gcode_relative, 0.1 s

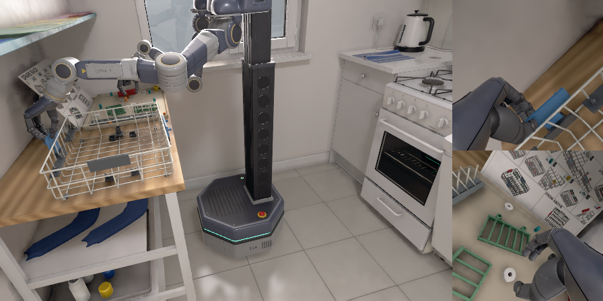R 499 -237 902, 0 0 -100, 100 0 0, 43, tips 15 18 124, 23 75 126, 6 76 125, -10 40 66, -21 39 59. L 721 329 957, 8 6 -100, -99 12 -7, 1, tips 15 -37 124, 21 -54 126, 5 -52 124, -13 -50 121, -28 -49 110. Base. Camera 340 1257 1328, -19 -85 -50, -97 25 -6

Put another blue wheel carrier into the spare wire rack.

T1 G91 G1 X0.0 Y0.0 Z0.0 A0.0 B0.0 C0.0 S42.3
T2 G91 G1 X0.0 Y0.5 Z-0.5 A-0.3 B-0.1 C0.0 S0.0
